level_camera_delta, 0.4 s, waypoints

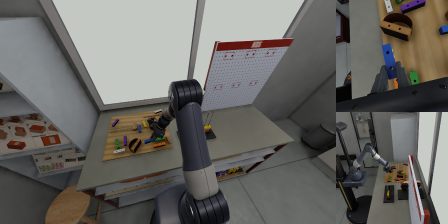R -110 676 446, -49 84 -21, -31 6 95, 19. Base. Head -12 43. Camera 781, 0 68 73, 100 0 0

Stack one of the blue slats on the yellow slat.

R578461531492567469490 B500500500
